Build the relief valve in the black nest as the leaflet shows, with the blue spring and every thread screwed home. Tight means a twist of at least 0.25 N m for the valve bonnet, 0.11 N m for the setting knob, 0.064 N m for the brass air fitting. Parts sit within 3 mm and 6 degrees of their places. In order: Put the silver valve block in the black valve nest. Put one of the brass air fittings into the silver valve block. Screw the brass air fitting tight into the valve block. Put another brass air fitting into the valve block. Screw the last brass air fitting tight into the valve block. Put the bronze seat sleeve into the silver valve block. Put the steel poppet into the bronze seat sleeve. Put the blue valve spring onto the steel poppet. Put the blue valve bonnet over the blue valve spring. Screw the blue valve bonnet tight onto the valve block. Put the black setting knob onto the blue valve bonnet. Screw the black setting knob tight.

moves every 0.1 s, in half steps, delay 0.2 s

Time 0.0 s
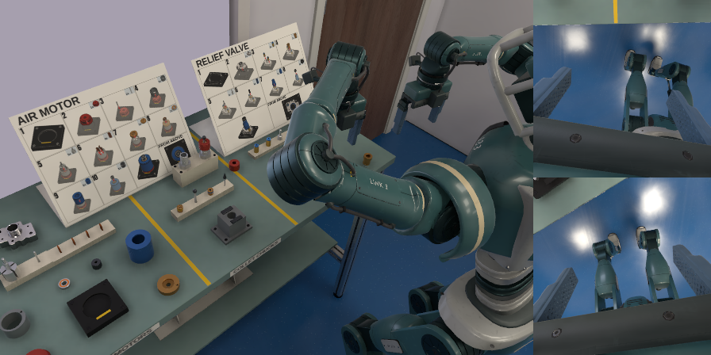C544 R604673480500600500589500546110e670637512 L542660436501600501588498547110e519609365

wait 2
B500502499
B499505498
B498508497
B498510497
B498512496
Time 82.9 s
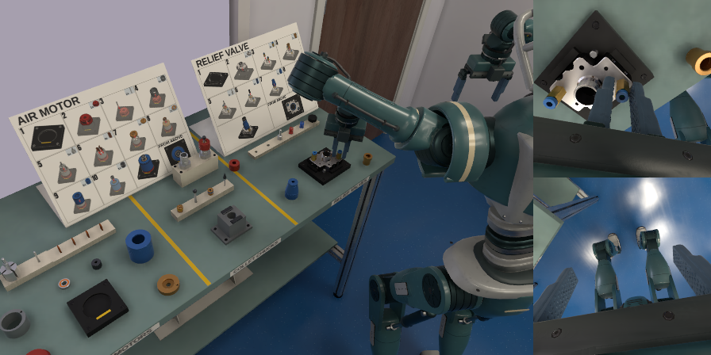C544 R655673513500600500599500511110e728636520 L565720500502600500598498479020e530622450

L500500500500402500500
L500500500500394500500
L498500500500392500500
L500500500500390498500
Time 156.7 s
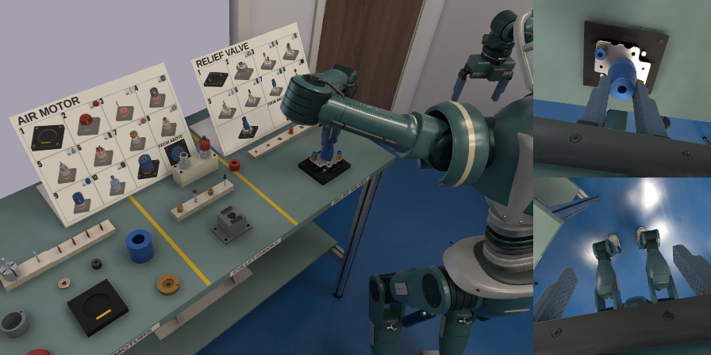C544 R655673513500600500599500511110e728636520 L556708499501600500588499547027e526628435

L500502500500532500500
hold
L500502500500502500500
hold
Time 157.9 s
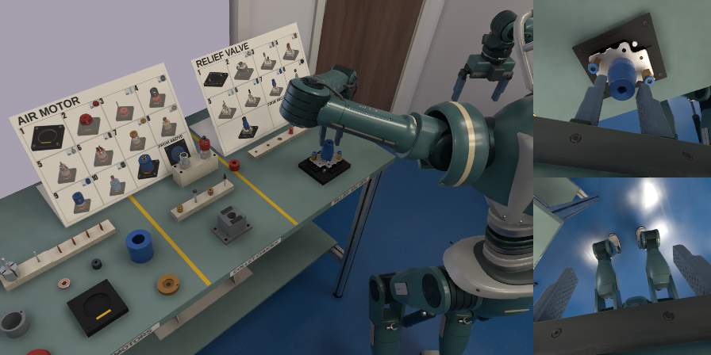C544 R655673513500600500599500511110e728636520 L555708499502600500599498512035e525629435

L500500500500426500500
L500500500500406500500
L500500500500396500500
L500500500500394500500
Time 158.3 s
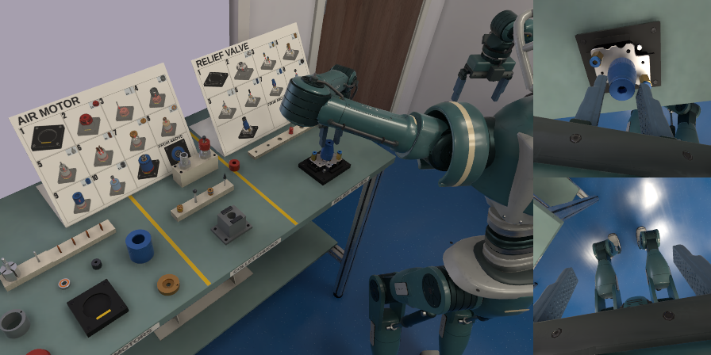C544 R655673513500600500599500511110e728636520 L556708499501600501586499551035e526627435

L500500500500394500500
L500500500500394502500
L500498500500394502500
L500500500500392500500
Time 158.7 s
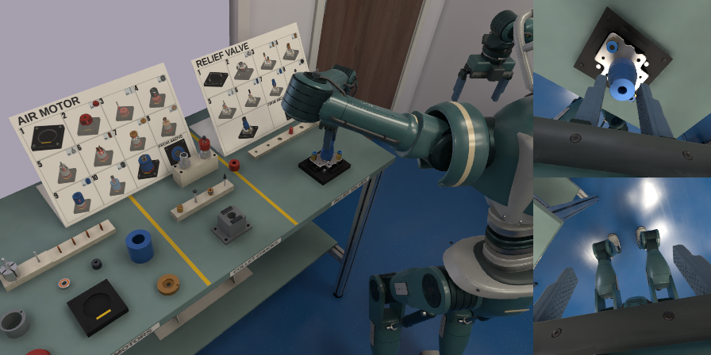C544 R655673513500600500599500511110e728636520 L556708499500600501525499597035e527625436

L500500502502392500500
L500500500500394500500
L500500500500394500500
L500500500500394502500
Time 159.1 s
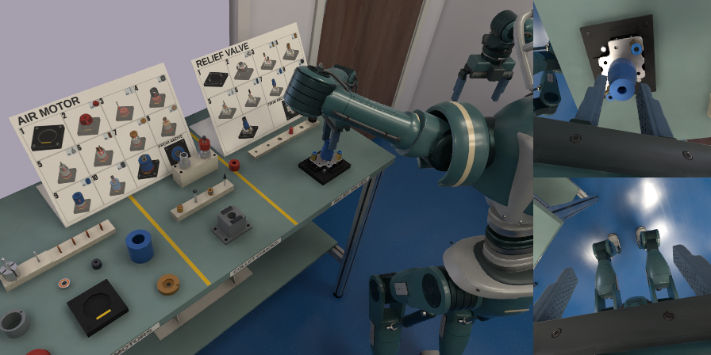C544 R655673513500600500599500511110e728636520 L556708499499600501448499586035e528622437

L500500500500394502500
L500500500500394500500
L500500500500394500500
L500500500500394500500
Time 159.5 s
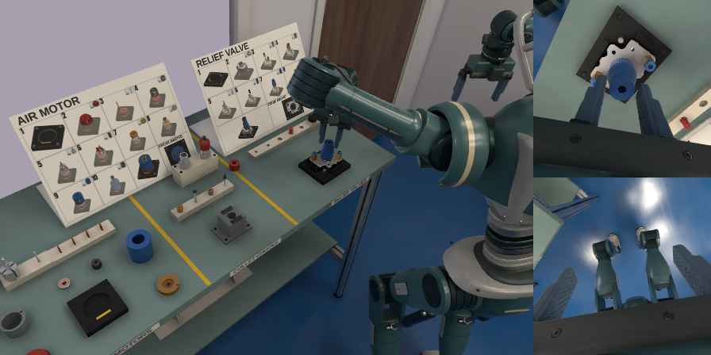C544 R655673513500600500599500511110e728636520 L556708499498600499403498524035e529618439

L500500500500394502500
L500500500501392502500
L500500498500394500500
L500498500500394500500
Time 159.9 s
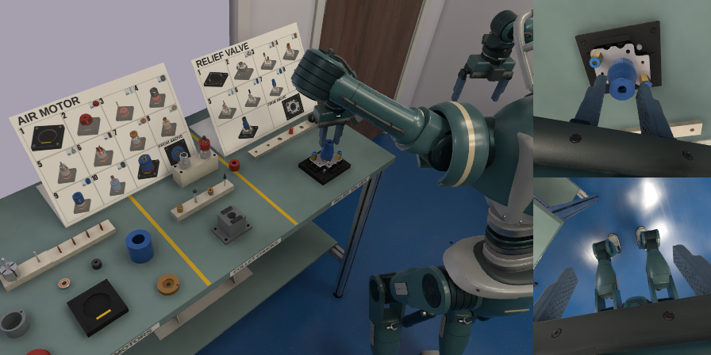C544 R655673513500600500599500511110e728636520 L556708500498600498415498448035e532613440

L500500500500394500500
L500500500500394502500
L500500500500394502500
L500500500500394500500
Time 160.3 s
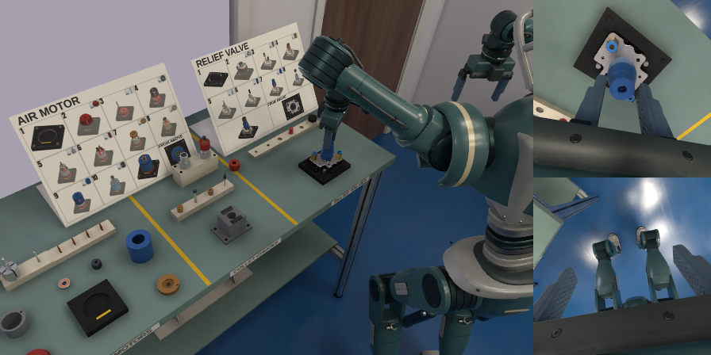C544 R655673513500600500599500511110e728636520 L556708500500600498477498403035e535608443

L500500500500394500500
L500500500500398500500
L500500500500416500500e519478515
L500500500500440500500
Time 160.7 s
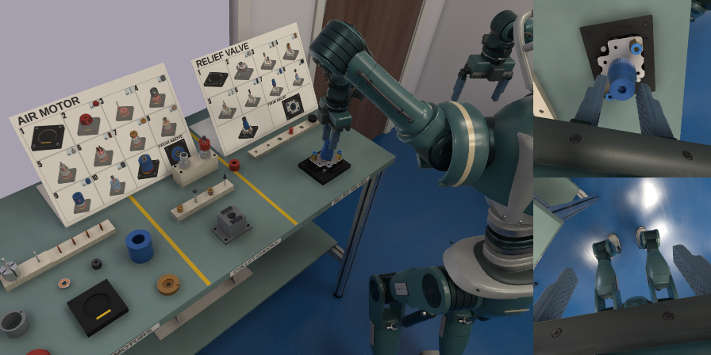C544 R655673513500600500599500511110e728636520 L555708499501600498552498415035e541601447

L500500500500468500500
L500500500500488500500
hold
hold
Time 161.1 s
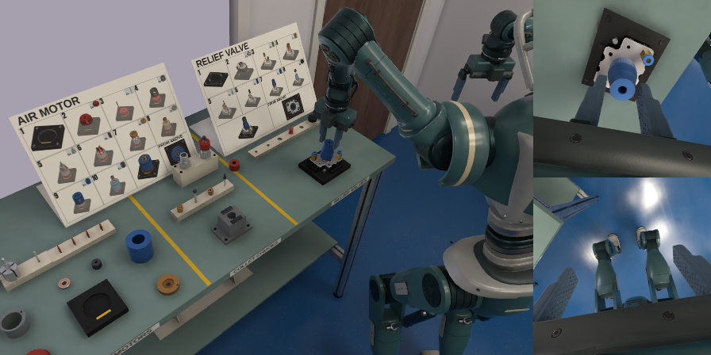C544 R655673513500600500599500511110e728636520 L555708499502600499580498440035e543599449

hold
L502500500500502500492
hold
L500500500500500500492
hold
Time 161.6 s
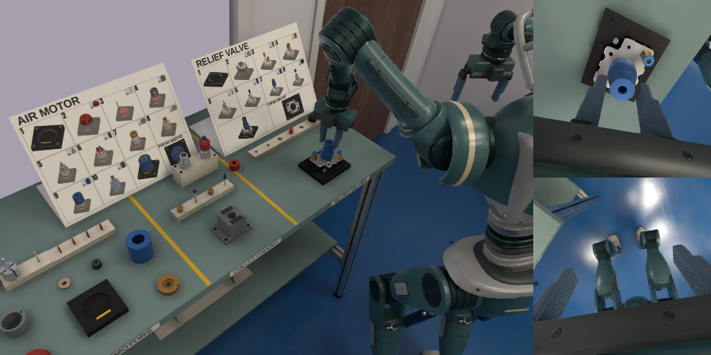C544 R655673513500600500599500511110e728636520 L555708499502600499580498440030e543599449

L500500500500502500500
L500500500500520500492
L500500500500542500500
L500500500500568500500
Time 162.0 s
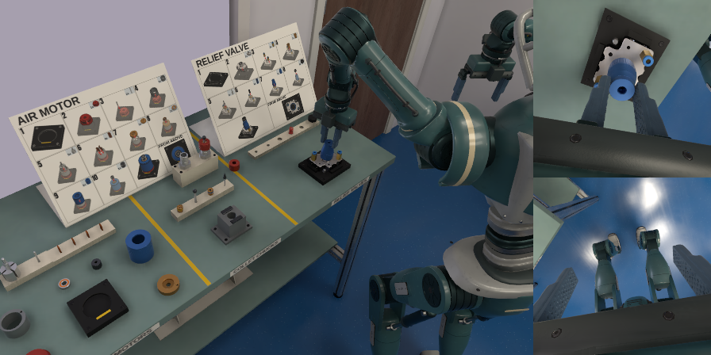C544 R655673513500600500599500511110e728636520 L556708499502600499579498438028e542599448

L500500500500588500500
L500500500500596500500
L500500500500598498500
L500500500500598498500
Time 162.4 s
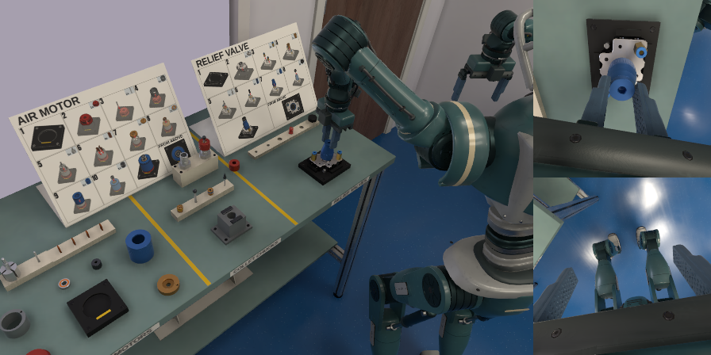C544 R655673513500600500599500511110e728636520 L556708500500600498536498407028e538604445

L500500500500598500500
L500500500500598500500
L500500500500598500500
L500500502500600500500
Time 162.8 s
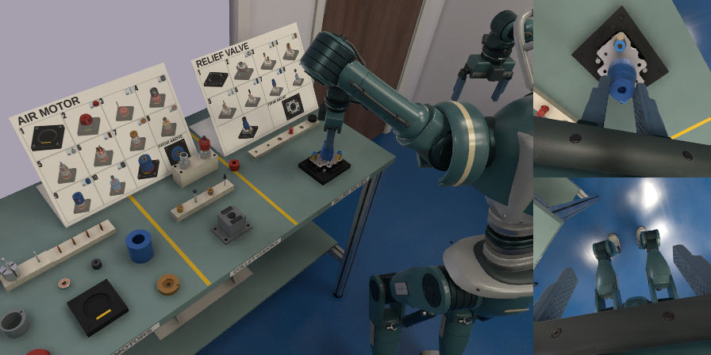C544 R655673513500600500599500511110e728636520 L556708500499600498465498406028e533610442

L500500502500600498500
L500500500500598498500
L500500500500598500500
L500500500500600500500
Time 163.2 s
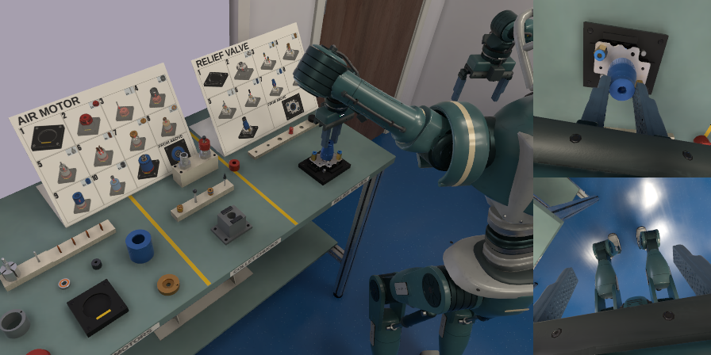C544 R655673513500600500599500511110e728636520 L556708499499600498411498454028e530615439

L500500502500598498500
L500500502500598498500
L501500502500600498500
L502502500500600500500
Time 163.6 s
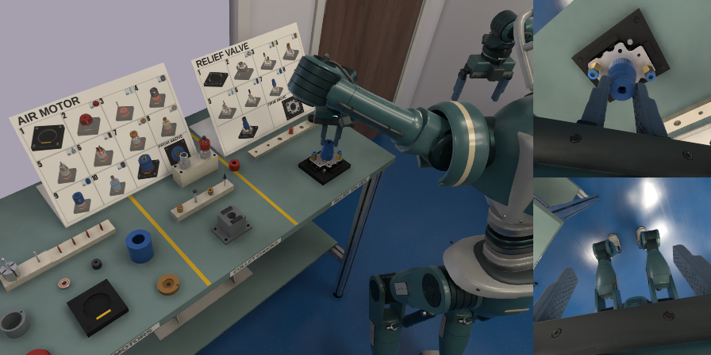C544 R655673513500600500599500511110e728636520 L556708499498600500403498525028e528620438

L502502500500598500500
L502502500500598498500
L502502500499598498500
L502502500499600498500
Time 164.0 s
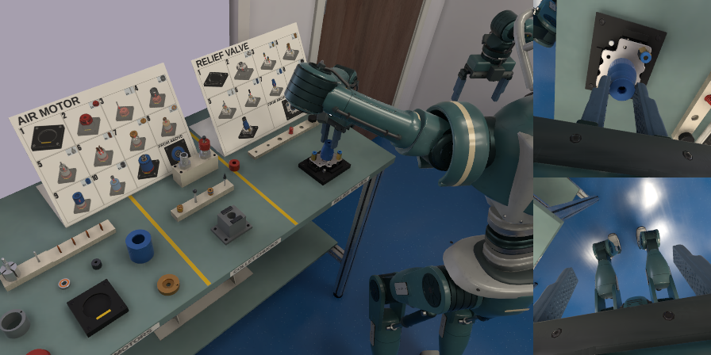C544 R655673513500600500599500511110e728636520 L556708499498600501445498583028e527623437

L502502500499598498500
L502500500500598498500
L500500500500598498500
L500500500500600500500
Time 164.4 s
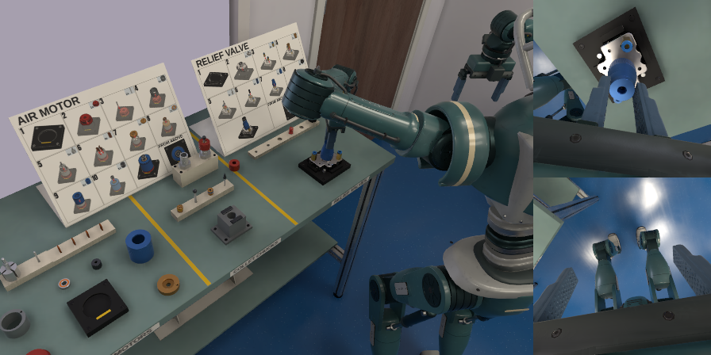C544 R655673513500600500599500511110e728636520 L556708499500600501514499599028e526626436

L502500500500600500500
L502500500500600500500
L500500500500598500500
L500500500498598500500
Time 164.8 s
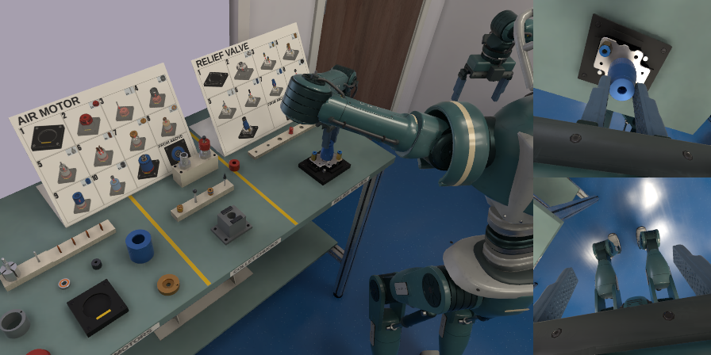C544 R655673513500600500599500511110e728636520 L556709499501600501577499564028e526627436

L500500500498596500500
L500500500500578500500
L500500500500558498500
L500500500500532500500
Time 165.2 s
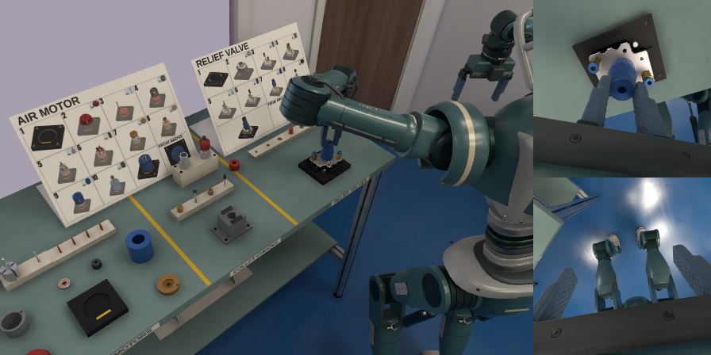C544 R655673513500600500599500511110e728636520 L555709499501600499600499499028e525629436

hold
hold
L500500500500500500515
L500500500500500500508
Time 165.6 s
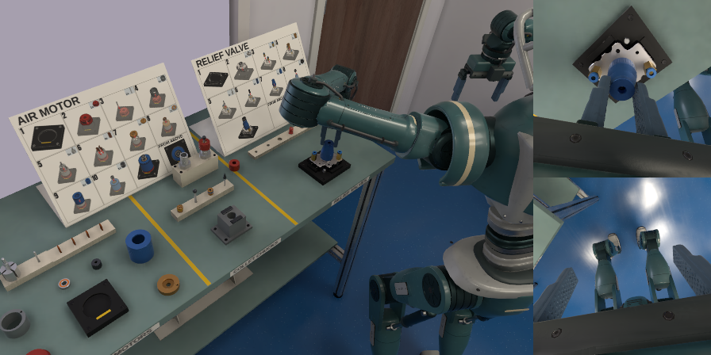C544 R655673513500600500599500511110e728636520 L555709499501600499598498479028e525629435

hold
hold
L500500500500494500500
L500500500500476500500
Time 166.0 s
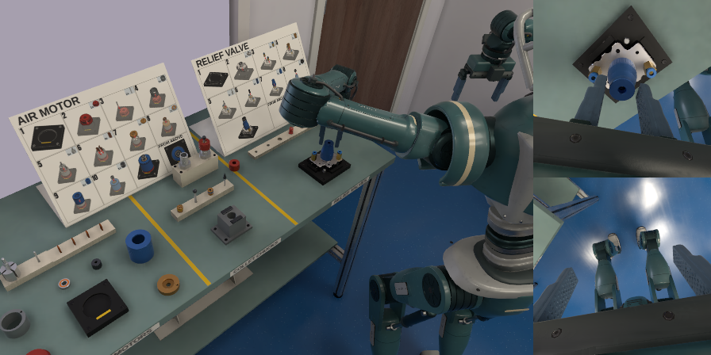C544 R655673513500600500599500511110e728636520 L555709499501600499598498479036e525629435

L500500500500452500500
L500500500500422500500
L500500500500400500500
L500500500500390500500e500498500
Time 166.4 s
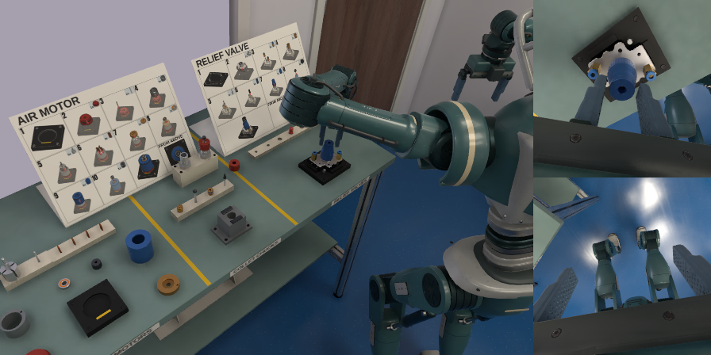C544 R655673513500600500599500511110e728636520 L555709499502600499600498504036e525628436

L500500500500388500500
L500500498500386502500
L500500500500386502500
L502500500500388500500
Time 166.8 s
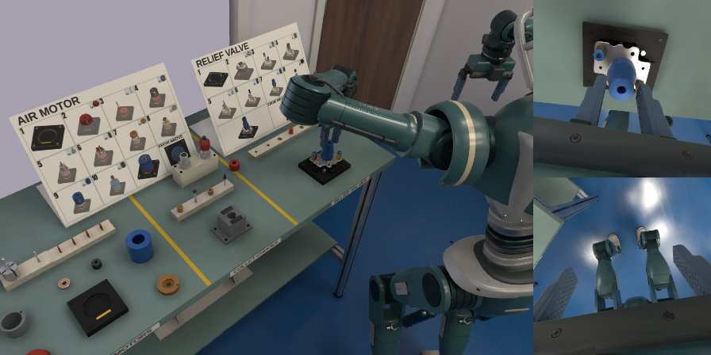C544 R655673513500600500599500511110e728636520 L556709499501600501566499575036e526627436

L500500500500388500500
L498500500500386500500
L500500500501386502500
L500500500500388502500
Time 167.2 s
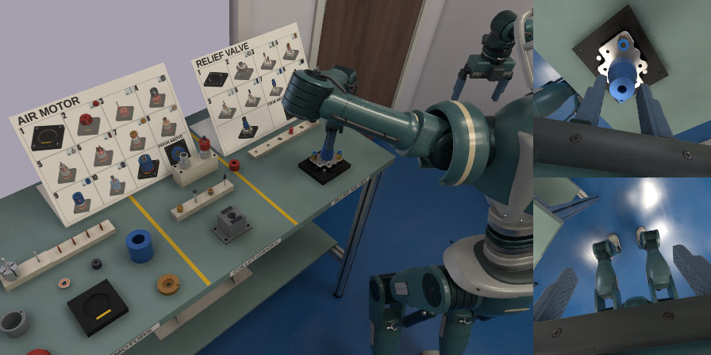C544 R655673513500600500599500511110e728636520 L556709499500600501488499599036e527624437

L500500500500388500500
L500500500500386500500
L500498500500388500500
L500500500500388502500
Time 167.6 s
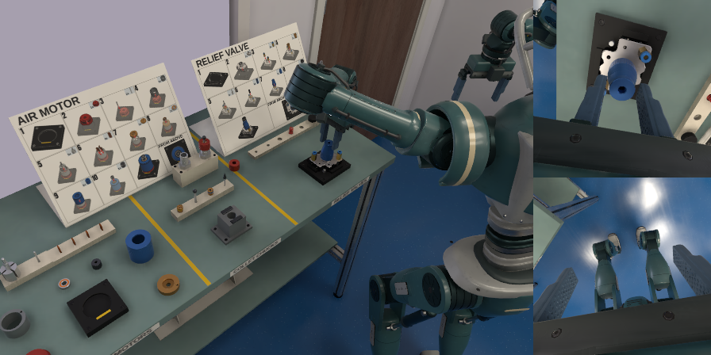C544 R655673513500600500599500511110e728636520 L556709499499600500418499557036e528621438

L502500500500388502500
L500500500500388502500
L500500500502386500500
L500500500502386500500
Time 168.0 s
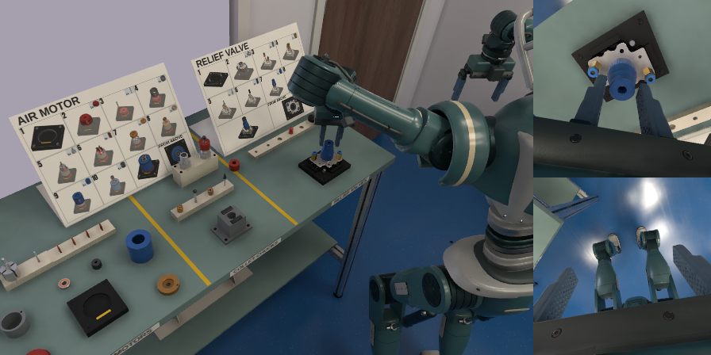C544 R655673513500600500599500511110e728636520 L556709499498600499401498489036e529618439

L500500500500388500500
L500500500500388500500
L500500500500388500500
L500500500500388502500
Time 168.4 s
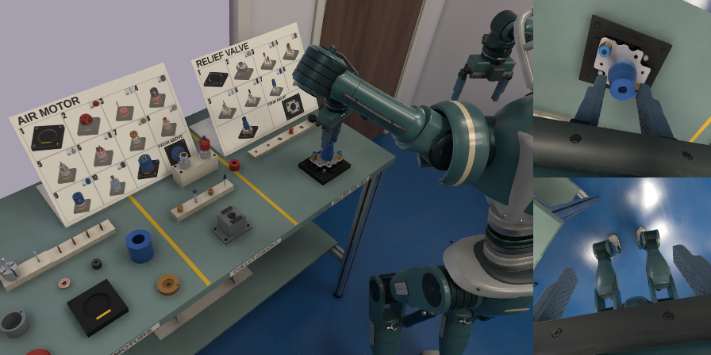C544 R655673513500600500599500511110e728636520 L556709500499600498451498413036e532612441

L500500500498386501500e526466519
L500500500500388500500
L500500500500392500500
L500498500500410500500
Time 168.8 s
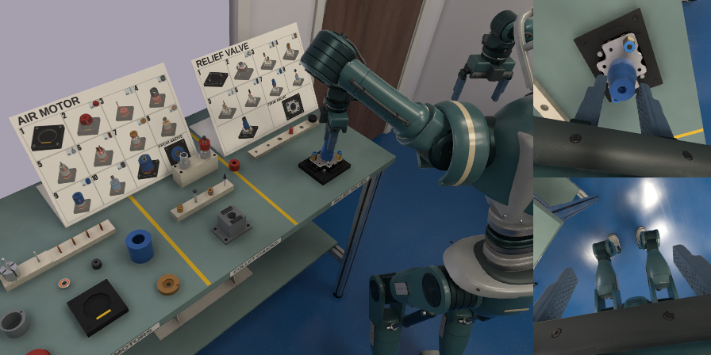C544 R655673513500600500599500511110e728637520 L556709500500600497531497405036e537605445

L500500500500434500500
L500500500500466500500
L500500500500488500500
hold
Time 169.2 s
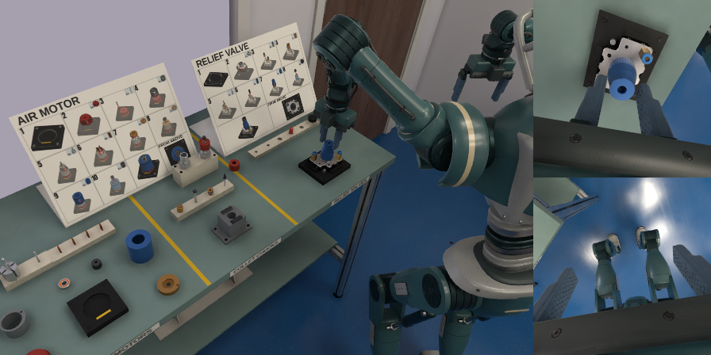C544 R655673513500600500599500511110e728637520 L556709499502600499579498439036e541601447

hold
L500500500500502500492
hold
L500500500500500500492
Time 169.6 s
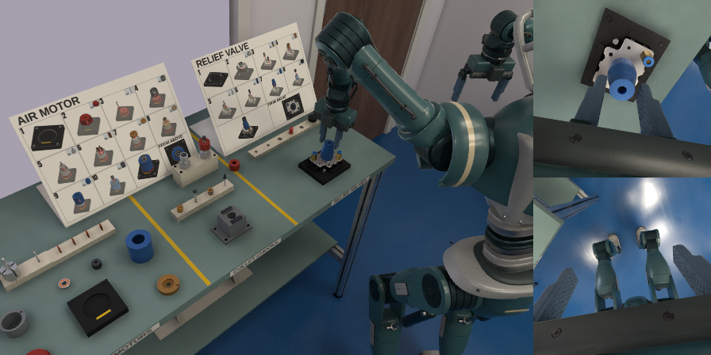C544 R655673513500600500599500511110e728637520 L556708499502600499580498440035e541601447

L500500500500500500492
hold
hold
L500500500500504500500
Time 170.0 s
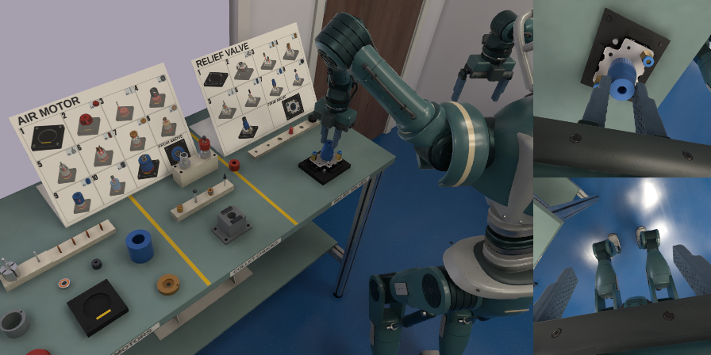C544 R655673513500600500599500511110e728637520 L556708499502600499580498440026e541601447

L500500500500520500492
L500500500500542500500
L500502500500568500500
L500502500500588500500
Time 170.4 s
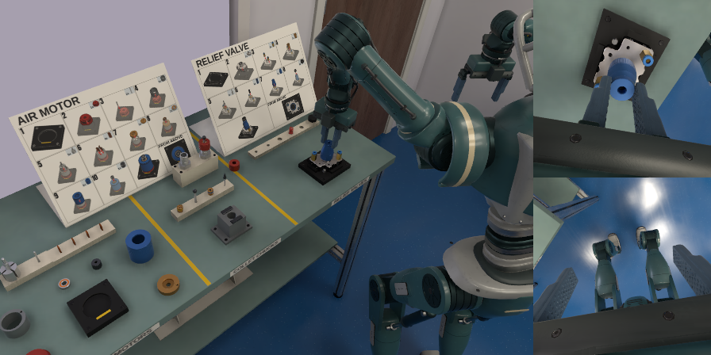C544 R655673513500600500599500511110e728637520 L556708499501600499574498432026e540602446

L500502500500596500500
L500502500499598498500
L500502500499600498500
L500502500500598500500
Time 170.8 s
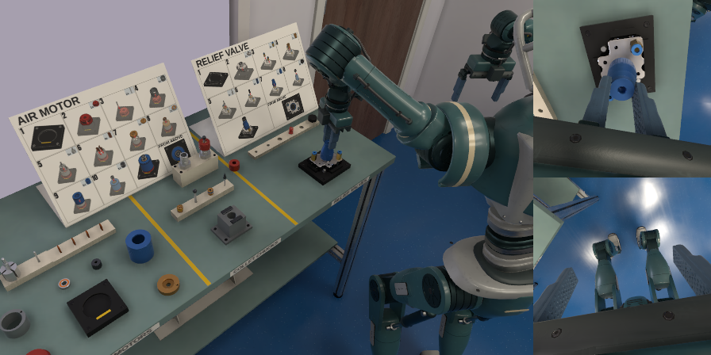C544 R655673513500600500599500511110e728637520 L556709500500600498518498402026e535608443

L500502500500598500500
L500502502500600500500
L500502502500600498500
L500502502500598498500
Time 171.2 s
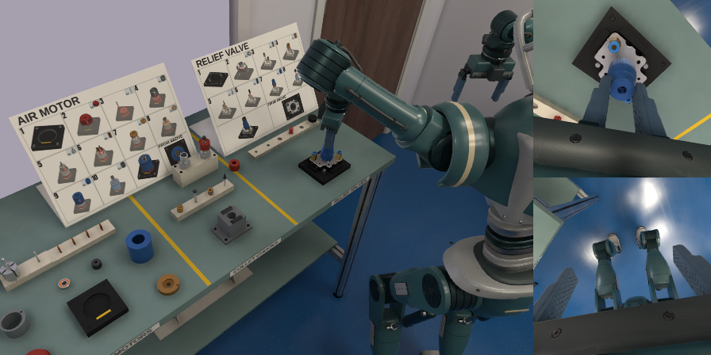C544 R655673513500600500599500511110e728637520 L556709499499600498448497414026e532613441

L500502500500598498500
L500502500500600500500
L500502500500598500500
L500502500500598498500
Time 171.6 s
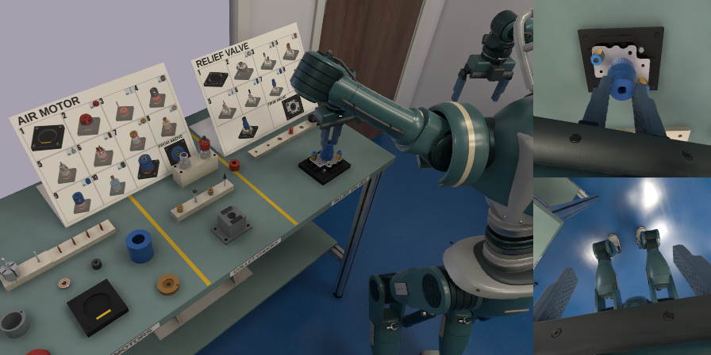C544 R655673513500600500599500511110e728637520 L556709499498600499404498471026e529618439

L502502500500598498500
L502502500499600498500
L502502500499600498500
L502502500500598498500
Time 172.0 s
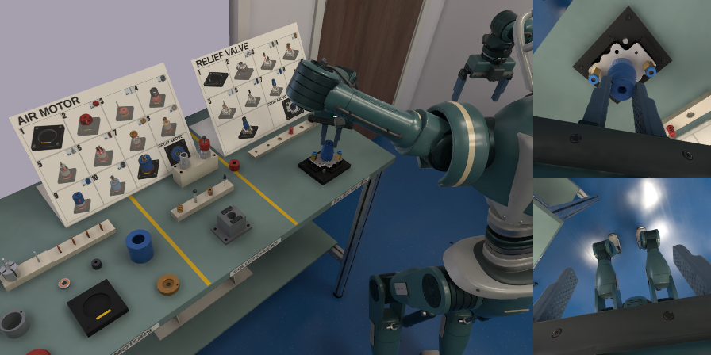C544 R655673513500600500599500511110e728637520 L556709499498600500409498542026e528621437

L502502500500598498500
L502502500500600498500
L502502500499600498500
L502502500499600498500
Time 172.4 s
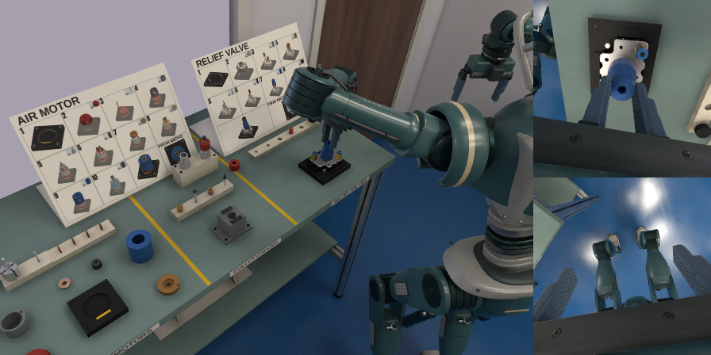C544 R655673513500600500599500511110e728637520 L556709499499600501461498592026e527625436

L502502500499598498500
L502502500500598498500
L502500500500598498500
L502500500500598500500
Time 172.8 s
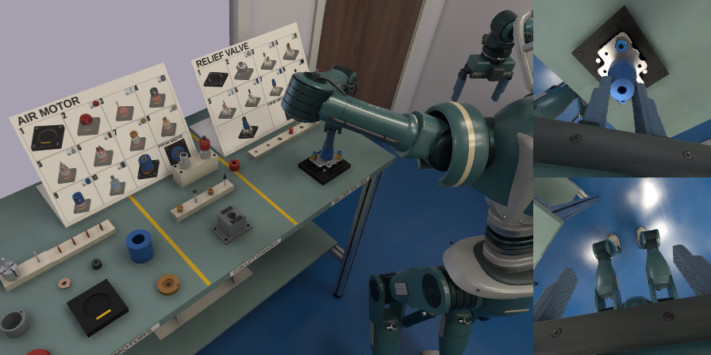C544 R655673513500600500599500511110e728637520 L556709499500600501533499595026e526627436

L502500500500598500500
L500500500499598498500
L500502500499598498500
L500500500500596500500
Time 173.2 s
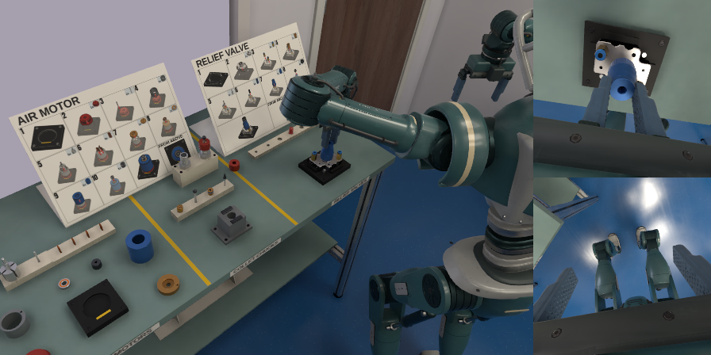C544 R655673513500600500599500511110e728637520 L556709499501600501582499557026e526628436

L500500500500580500500
L502502500500558500500
L500500500500530500500
hold
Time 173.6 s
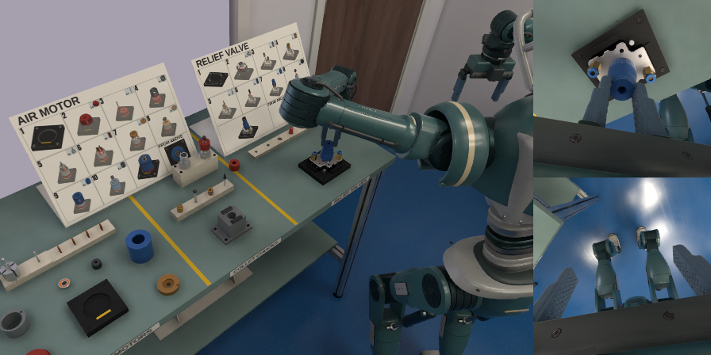C544 R655673513500600500599500511110e728637520 L555709499502600499599498488026e525629436

hold
L500500500500500500514
L500500500500500500510
hold
